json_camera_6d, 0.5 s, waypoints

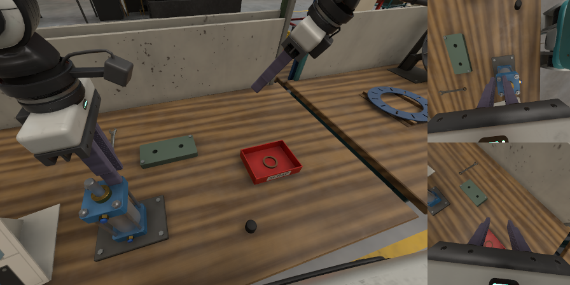R 126 -159 459, -42 38 83, 55 -62 56, 50. L -192 57 338, 0 67 74, 29 71 -64, 21. Base. Camera 493, 0 -67 -74
{"right": {"position": [0.126, -0.159, 0.459], "rotation": [-0.722, -0.690, -0.049, 0.552, -0.617, 0.561], "gripper": 0.050}, "left": {"position": [-0.192, 0.057, 0.338], "rotation": [0.956, -0.216, 0.200, 0.294, 0.711, -0.639], "gripper": 0.021}, "base": [0.000, 0.000, 0.000]}

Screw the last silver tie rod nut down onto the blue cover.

{"right": {"position": [0.126, -0.159, 0.460], "rotation": [-0.722, -0.690, -0.048, 0.552, -0.617, 0.561], "gripper": 0.050}, "left": {"position": [-0.192, 0.064, 0.347], "rotation": [0.486, -0.646, 0.588, 0.874, 0.363, -0.324], "gripper": 0.000}, "base": [0.000, 0.000, 0.000]}
